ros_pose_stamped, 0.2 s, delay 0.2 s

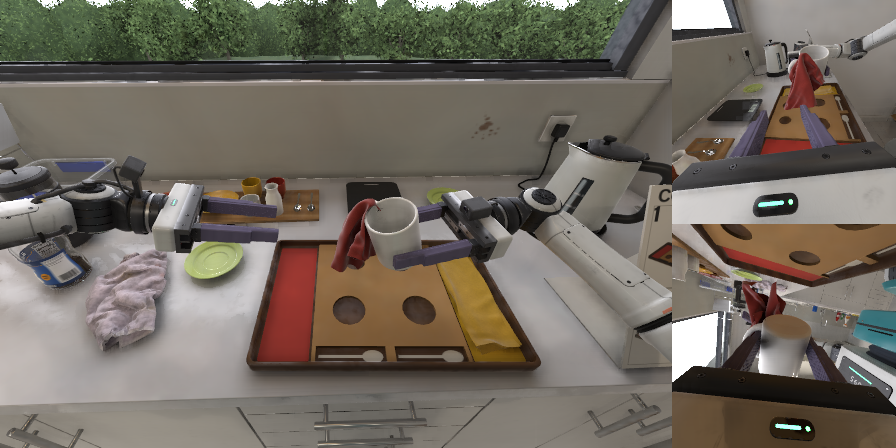R 470 -113 169, -15 98 -10, -99 -15 -5, 76. L 535 94 166, 15 -95 -27, -99 -16 0, 60. Base. Head -3 39. Camera 156 -5 465, 78 -4 -63, -5 -100 0
right_pose: {position: {x: 0.4702, y: -0.1129, z: 0.1691}, orientation: {x: -0.574, y: 0.472, z: 0.496, w: 0.449}}
right_gripper: {position: 0.0755}
left_pose: {position: {x: 0.5346, y: 0.0944, z: 0.1661}, orientation: {x: 0.607, y: -0.516, z: 0.460, w: 0.393}}
left_gripper: {position: 0.0603}
base: {forward: 0.0000, left: 0.0000, turn_left: 0.000}
head: {pan: -0.053, tilt: 0.680}

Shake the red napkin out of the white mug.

right_pose: {position: {x: 0.4701, y: -0.1129, z: 0.1698}, orientation: {x: -0.574, y: 0.471, z: 0.496, w: 0.450}}
right_gripper: {position: 0.0654}
left_pose: {position: {x: 0.5321, y: 0.0993, z: 0.1661}, orientation: {x: 0.607, y: -0.516, z: 0.460, w: 0.393}}
base: {forward: -0.0001, left: 0.0001, turn_left: 0.000}
